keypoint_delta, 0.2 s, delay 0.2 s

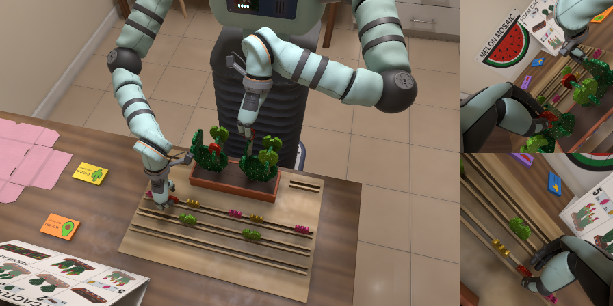R -214 864 447, 10 93 36, -25 38 -89, 21, tips 12 23 104, 18 56 105, 4 56 105. L 7 678 528, 4 99 12, 30 -13 95, 5, tips 13 -31 104, 18 -49 105, 3 -48 105. Base. Camera 934, -5 83 56, 100 6 0

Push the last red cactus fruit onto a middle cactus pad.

R500510501t500500500i500499500 L498503506506501488506499498t500498499i500501500m500502499 B500500500
